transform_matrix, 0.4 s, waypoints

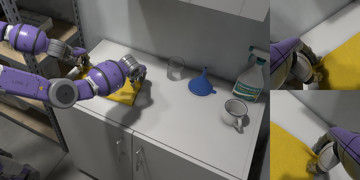R 552 -440 35, 0 0 -100, 99 12 0, 26, tips 15 26 124, 21 67 125, 4 67 125, -13 67 121. L 526 -167 36, 8 -4 -100, -100 -5 -7, 26, tips 15 -26 124, 21 -67 125, 4 -67 125, -12 -67 121. Camera -163 -823 872, 59 32 -74, 48 -88 0
right matrix: -0.119 0.993 -0.001 0.552 0.993 0.119 0.004 -0.440 0.004 0.000 -1.000 0.035; gripper: 0.026; thumb: 0.015 0.026 0.124; index: 0.021 0.067 0.125; middle: 0.004 0.067 0.125; ring: -0.013 0.067 0.121
left matrix: 0.043 -0.996 0.075 0.526 -0.998 -0.046 -0.037 -0.167 0.041 -0.073 -0.996 0.036; gripper: 0.026; thumb: 0.015 -0.026 0.124; index: 0.021 -0.067 0.125; middle: 0.004 -0.067 0.125; ring: -0.012 -0.067 0.121

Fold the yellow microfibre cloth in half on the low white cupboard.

right matrix: -0.119 0.993 -0.001 0.551 0.993 0.119 0.004 -0.441 0.004 0.000 -1.000 0.062; gripper: 0.060; thumb: 0.015 0.008 0.124; index: 0.021 0.085 0.126; middle: 0.004 0.085 0.125; ring: -0.013 0.085 0.122
left matrix: 0.044 -0.996 0.075 0.524 -0.998 -0.047 -0.037 -0.168 0.041 -0.073 -0.996 0.062; gripper: 0.062; thumb: 0.015 -0.008 0.124; index: 0.021 -0.086 0.125; middle: 0.004 -0.086 0.125; ring: -0.012 -0.085 0.121
